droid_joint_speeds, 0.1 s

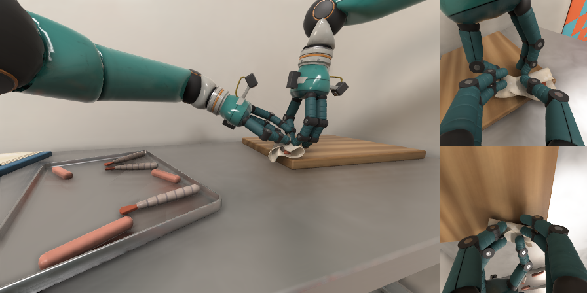R joints 133 91 -108 109 110 -70 -133, 489 -304 897, 4 13 -99, -99 15 -2, 22, tips 0 -20 146, 12 19 147, -12 19 146. L joints 107 5 -55 34 126 -71 -5, 503 -277 904, -41 -79 -45, -80 55 -24, 20, tips 0 20 145, 12 -18 146, -12 -18 146. Torso joints 382. Base. Head -18 12. Camera 184 -29 959, 93 -30 -21, -31 -95 0

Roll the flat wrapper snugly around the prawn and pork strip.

[0.00, 0.00, 0.00, 0.00, 0.00, 0.00, 0.00, 0.82, 0.000, 0.000, 0.000, 0.000, 0.000, 0.000, 0.000, 0.000, 0.000, -0.01, 0.01, 0.00, 0.04, -0.01, 0.02, 0.02, 0.83, 0.000, 0.000, 0.000, 0.000, 0.000, 0.012, 0.000, 0.000, 0.000, 0.000, 0.000, 0.000, 0.00, 0.00, 0.00]
